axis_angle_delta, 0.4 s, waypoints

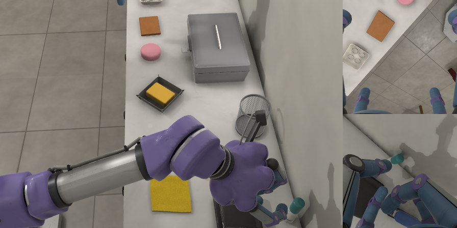R 843 -518 959, 67 -20 -72, -28 -96 0, 46, tips 0 -33 179, -25 0 129, 0 33 179, -47 0 179. L 738 224 1023, 0 0 -100, -36 -93 0, 195, tips 0 110 179, 110 0 179, 0 -110 179, -110 0 179. Camera 536 -744 1650, 20 56 -80, 94 -34 0

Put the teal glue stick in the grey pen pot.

right position: 3.2 -0.9 -3.2; rotation: 0.21 0.96 -0.19 1.0; thumb: 0.0 0.0 0.0; index: -0.2 0.0 -0.8; middle: 0.0 0.0 0.1; ring: 0.0 0.0 0.1
left position: 0.0 0.0 0.0; rotation: -0.87 0.48 -0.09 0.1
